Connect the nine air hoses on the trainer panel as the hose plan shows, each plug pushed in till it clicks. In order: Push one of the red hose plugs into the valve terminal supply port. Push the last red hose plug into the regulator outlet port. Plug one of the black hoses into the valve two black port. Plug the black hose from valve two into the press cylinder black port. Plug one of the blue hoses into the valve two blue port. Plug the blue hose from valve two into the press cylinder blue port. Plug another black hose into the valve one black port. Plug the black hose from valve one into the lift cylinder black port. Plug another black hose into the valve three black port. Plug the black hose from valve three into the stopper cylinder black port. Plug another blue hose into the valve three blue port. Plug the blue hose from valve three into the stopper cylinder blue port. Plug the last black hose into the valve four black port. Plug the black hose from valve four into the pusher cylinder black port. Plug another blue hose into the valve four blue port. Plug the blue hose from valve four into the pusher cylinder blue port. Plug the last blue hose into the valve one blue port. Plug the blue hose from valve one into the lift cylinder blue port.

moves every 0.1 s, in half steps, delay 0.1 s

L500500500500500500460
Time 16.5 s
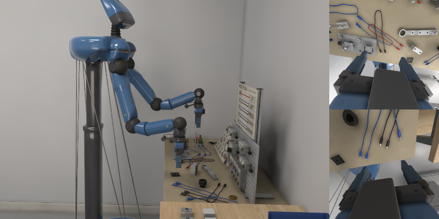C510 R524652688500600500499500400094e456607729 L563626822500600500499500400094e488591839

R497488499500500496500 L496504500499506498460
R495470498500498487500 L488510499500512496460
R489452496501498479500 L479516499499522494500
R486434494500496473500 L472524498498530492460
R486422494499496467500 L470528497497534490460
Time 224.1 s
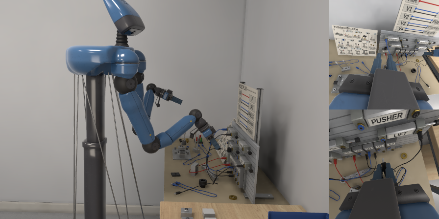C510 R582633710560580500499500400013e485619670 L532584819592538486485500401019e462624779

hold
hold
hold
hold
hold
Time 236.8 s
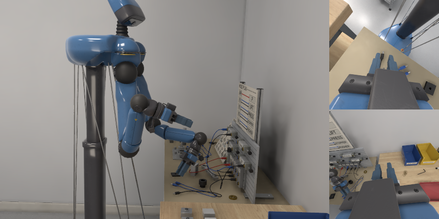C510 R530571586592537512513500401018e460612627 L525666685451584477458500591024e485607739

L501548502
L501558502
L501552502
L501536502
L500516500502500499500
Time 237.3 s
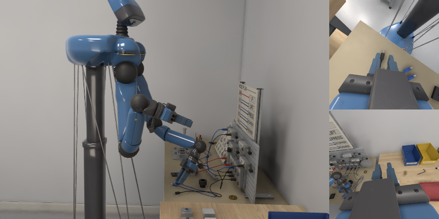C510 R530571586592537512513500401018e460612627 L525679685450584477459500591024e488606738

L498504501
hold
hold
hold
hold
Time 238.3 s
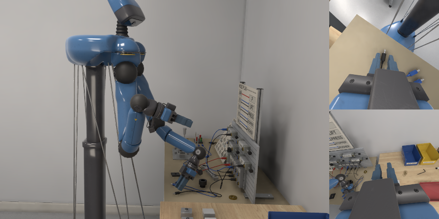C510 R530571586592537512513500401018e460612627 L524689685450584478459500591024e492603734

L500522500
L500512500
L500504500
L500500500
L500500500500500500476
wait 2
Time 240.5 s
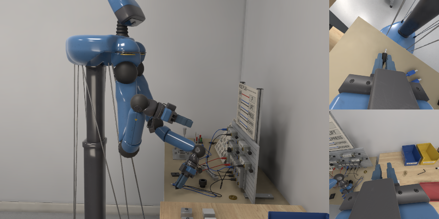C510 R530571586592537512513500401018e460612627 L524682685451584476457500590014e488606737

L512426510499466503500
L514440511497464504500
L514446511497462504500
L516448510499462503500
L516448510499462503500
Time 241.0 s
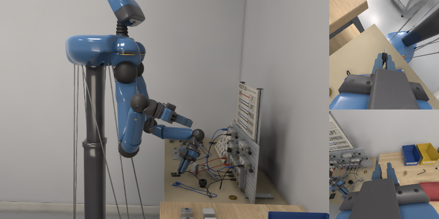C510 R530571586592537512513500401018e460612627 L528660688461583460429501570014e478611746

L514448511499462503500
L514448511498464501500
L514450511498464501500
L517450512498462501500
L517448512498462501500
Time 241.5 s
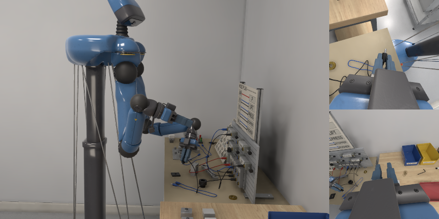C510 R530571586592537512513500401018e460612627 L532647690475582448410500544014e473613750

L517448512498464501500
L519454515498464501500
L522460518497462499500
L526470525498462496500
L530478530498464496500
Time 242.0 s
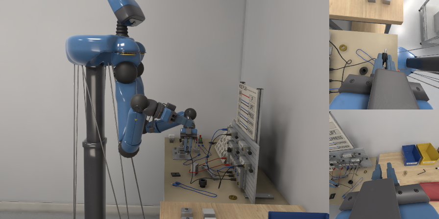C510 R530571586592537512513500401018e460612627 L538633695498581441400501505014e467614753

L535486534500464496500
L536492538499464494500
L537494540501462493500
L535494541501462493500
L535492541501464493500
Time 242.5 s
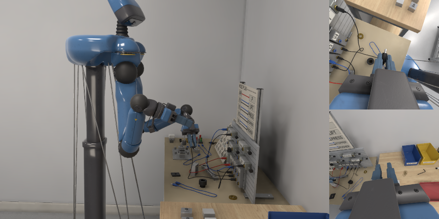C510 R530571586592537512513500401018e460612627 L546630704520580443404505474014e463614755

L535492541502464495500
L536494542504462494500
L536494542504462494500
L536494542504462494500
L535494545504464494500
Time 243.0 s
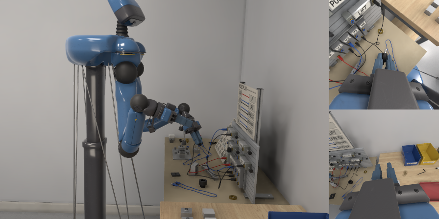C510 R530571586592537512513500401018e460612627 L557628717544579458422512439014e459615756

L535494543505464496500
L535492543505462496500
L533492544505462496500
L534494546505464496500
L534494546505464496500
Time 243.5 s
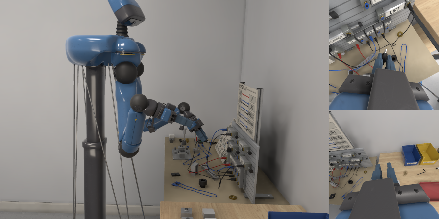C510 R530571586592537512513500401018e460612627 L567627730559578480448517416014e461614756

L531492545505462497500
L531492545507462496500
L531494545507462496500
L535494545506462499500
L543496543505464502500
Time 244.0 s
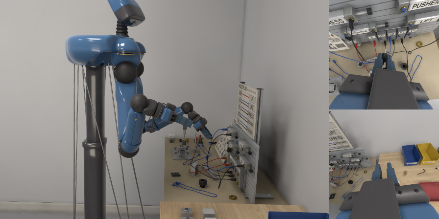C510 R530571586592537512513500401018e460612627 L575625741564577503478523405014e466614754

L568506534505472506500
L587514522504480509500
L580514512503488510500
L557512503501494506500
L527506500
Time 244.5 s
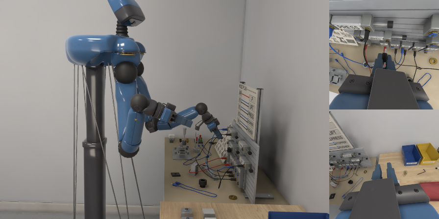C510 R530571586592537512513500401018e460612627 L593627749556580521500526403014e487609751

L504500500500502500500
hold
L497498499
hold
hold
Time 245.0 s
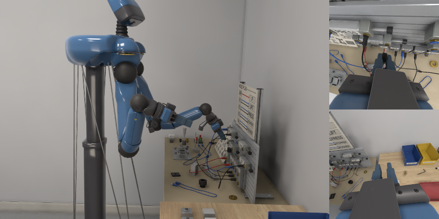C510 R529571586592537512513500401018e460612627 L597628749556580522500526403014e490607750

hold
hold
hold
hold
hold
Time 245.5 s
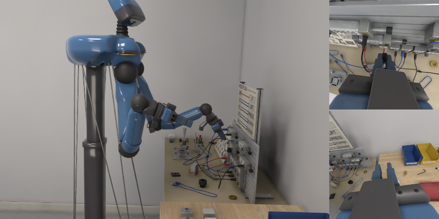C510 R530571586592537512513500401018e460612627 L597628749555580522500526403014e490607750

L504520503
L507542505
L511556508499500503500
L513562509
L517554507
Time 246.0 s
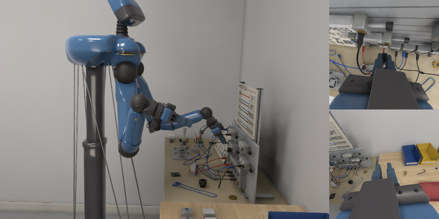C510 R530571586592537512513500401018e460612627 L598636750555581522500526403014e490607751

L521538503
L521518501
L518506500
L515498499
L513496500
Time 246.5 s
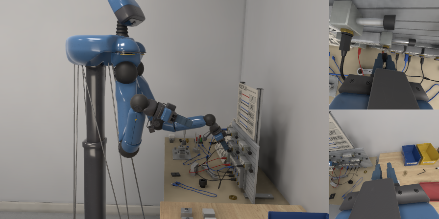C510 R530571586592537512513500401018e460612627 L604645752554581521500526403014e493606751

L511498499
hold
L508498498
hold
L506498499
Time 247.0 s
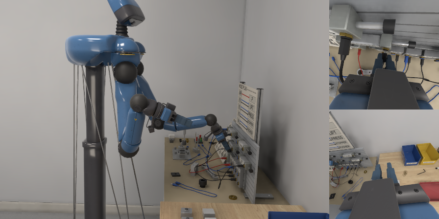C510 R530571586592537512513500401018e460612627 L605645752554581522500526403013e495605751

L511496499
L515496499
L521496498
L524494499
L529494499500500496500
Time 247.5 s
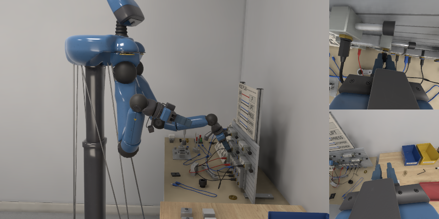C510 R529571586592536512513500401018e460612627 L605645752552582522499526403013e497604751

L531494500
L524494499
hold
hold
hold
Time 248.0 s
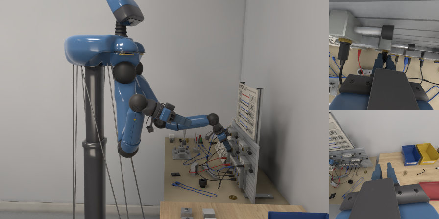C510 R529571586592536512513500401018e460612627 L606645751551583522500526403013e498603750

L518496500
L509496500
L503498501
L496498500
hold
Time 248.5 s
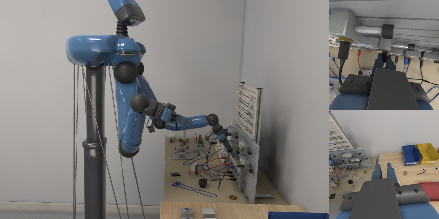C510 R530571586592537512513500401018e460612627 L606645751553582522500526403013e497604751

hold
hold
hold
L498498501
L500498500500500500510
L500498500500500500505
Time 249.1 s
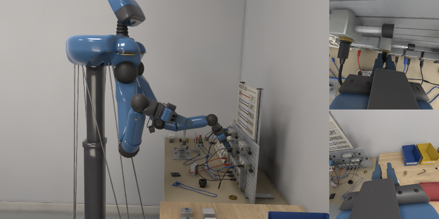C510 R530571586592537512513500401018e460612627 L606645751554581522500526403013e496605751

hold
hold
hold
hold
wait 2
R501512520499494503505 L496482495
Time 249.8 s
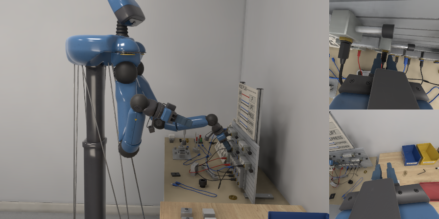C510 R530571586592537512513500401018e460612627 L606645751554581522500526403018e496605751

R502528541500484504500 L488462490
R504542563499474507500 L472442485
R506552580497468508500 L456430484
R506556584497466508500 L445424487499500498500
R504556585497464508500 L441424498499502494500
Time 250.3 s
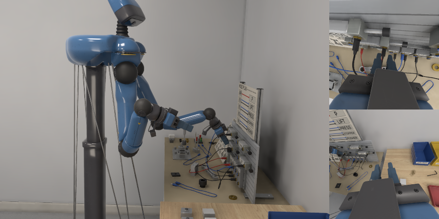C510 R531580599587541527530500405023e459613634 L601633748555581521500526403018e492606750

R504558585495464509500 L441434525497504490500
R504558585495466509500 L441444553494506487500
R504556585495466509500 L442450568493508486500
R502556586495464507500 L444452572493508486500
R503558583495464507500 L444452572492508484500
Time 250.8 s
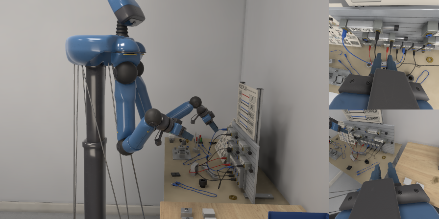C510 R532596622570549552560500420023e455615646 L584616757563576515498522402018e478612755

R502558581495466507500 L443452570492506484500
R500556578494466505500 L444450568493506486500
R500554573494464505500 L444450568493506486500
R501556571492464506500 L445452569492506484500
R501554566491466504500 L445452569492506484500
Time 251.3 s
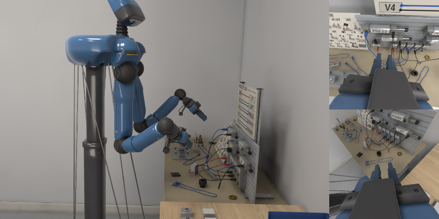C510 R533614647543557570585500448023e451615651 L567601778576565504493514401018e463614760

R499552563493466504500 L445452569491506487500
R499552563493466504500 L445452569491504487500
R499554563492466502500 L445452569492504484500
R499554563492466502500 L443450570492504484500
R499552561492466502500 L443450570490504485500
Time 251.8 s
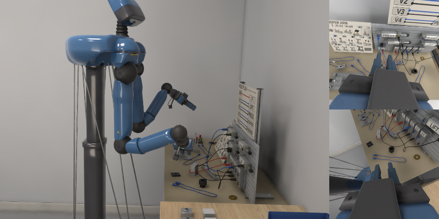C510 R532628663520563575597500475023e451615650 L552588795584554496490508401018e461614762

R500552560491464500500 L445450569490506485500
R500552560491464500500 L446452571491506487500
R500554560491466500500 L447454568491504487500
R500552558491466500500 L458462554493502490500
R497552557490466498500 L472474538495502494500
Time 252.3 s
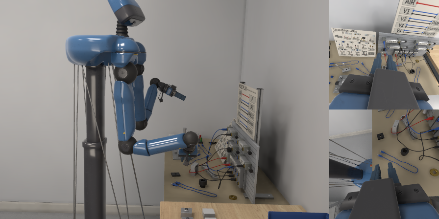C510 R532643680493569572600500509023e458615649 L536575814590541488486502401018e463613775

R495550554492466497500 L487486520
R492550553492466497500 L495496504497500499500
R492550553491466495500
R492550551491466495500
R492550551491466495500
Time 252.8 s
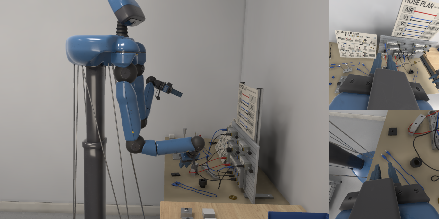C510 R530659697471576558589500545023e469613652 L532571819592538486485500401018e462611780

R492550551493468495500
R492548553493468495500
R493548550493466495500
R493550550494466492500
R494548547494468492500
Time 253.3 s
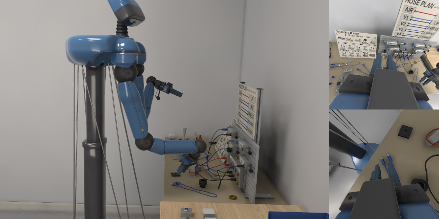C510 R528673712458581541570500572023e481610660 L532571819592538486485500401018e462611780

R495536540495474494500
R498524528497482495500
R497512512
R499502503500498500500
hold
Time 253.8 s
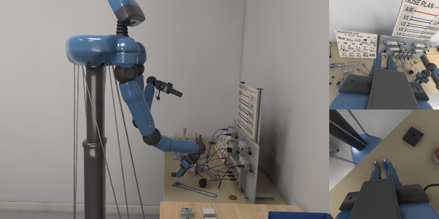C510 R527681720455584530556500583023e486607666 L532571819592538486485499401018e462611780

hold
R500500500
hold
hold
hold
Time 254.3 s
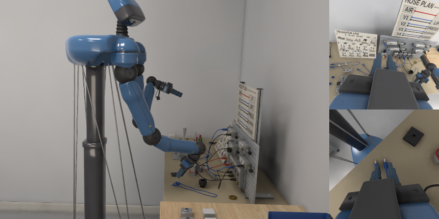C510 R527681720455584530556500583023e486607666 L532571819592538486485499401018e462611780

R497516504
R496534506
R498538505
R499534503
R499530503
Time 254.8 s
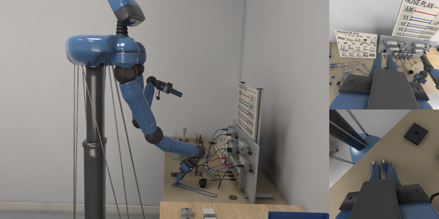C510 R526688721454584530556500583023e489605668 L532571819592538486485500401018e462611780

R501522502
R499512498
hold
hold
R500500500502500499476
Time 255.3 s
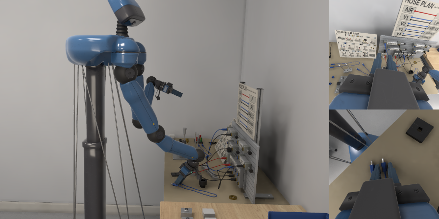C510 R526692721455584530556500583023e491604670 L532571819592538486485500401018e462611780

hold
hold
hold
hold
hold
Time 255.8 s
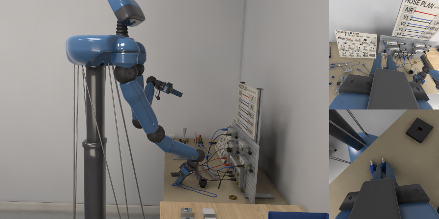C510 R526692721455584531556499583013e491604669 L532571819592538486485500401018e462611780

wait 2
R500476500
R503448501
R503422501500508500500
R503404501501516502500
R507416501501524502500
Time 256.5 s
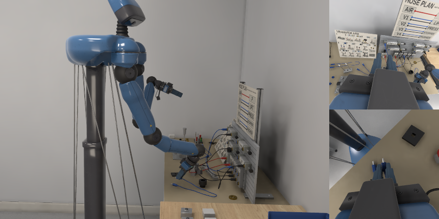C510 R527679721457584533559499580013e483608665 L532571819592538486485499401018e462611780

R512436503502532504500
R515450504502536504500
R517458503501538502500
R517460503501538502500
R517460503501536502500
